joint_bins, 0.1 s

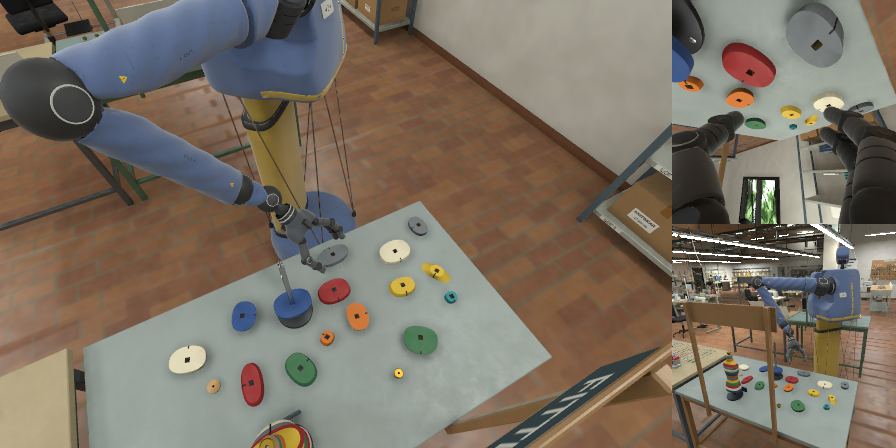R joints 55 107 -135 133 33 -22 -17, 299 -586 155, 67 -3 -74, 14 99 9, 104, tips 0 -65 176, 15 62 178, -15 62 178. Torso joints 894. Base. Camera 476 -1096 1076, -16 55 -82, 96 27 -1

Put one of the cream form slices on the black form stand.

130 125 140 124 109 139 123 167 128 130 128 128 128 128 128 128 128 127 128 128 128
